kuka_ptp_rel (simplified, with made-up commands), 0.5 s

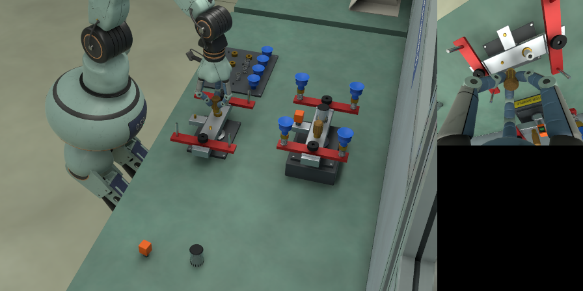R joints 21 2 114 5 56 -60, 356 -134 158, 0 1 -100, 80 60 1, 19, tips 0 -16 146, 17 10 146, -16 8 146. Torso joints 230. Base. Camera 780 -1466 1230, -22 71 -66, 96 29 -1

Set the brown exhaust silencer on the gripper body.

PTP_REL {A1 2.38, A2 2.50, A3 3.24, A4 0.68, A5 -5.70, A6 -15.94}
GRIP(4.4)
SET_index({index_x 0.0, index_y -1.1, index_z -0.7})
SET_middle({middle_x 0.7, middle_y 1.2, middle_z -0.5})
